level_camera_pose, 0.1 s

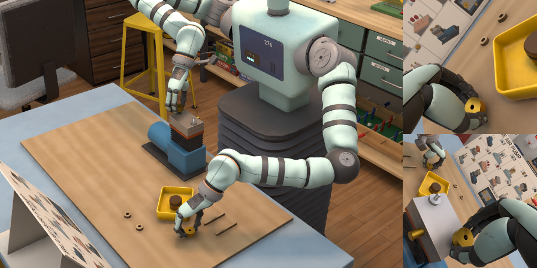R -62 764 1288, 1 100 1, -49 1 -87, 26, tips 15 20 105, 17 60 105, 4 58 105. L -25 942 969, -1 100 0, 88 1 47, 21, tips 13 -22 104, 17 -55 105, 3 -56 105. Base. Camera 1767, 0 55 83, 100 -1 0
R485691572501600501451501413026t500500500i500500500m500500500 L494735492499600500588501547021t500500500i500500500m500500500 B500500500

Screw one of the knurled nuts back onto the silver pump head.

R484691572500600500498500400034t499495499i500504500m500505500 L494735492499600500588501547006t501486496i500509497m500505499
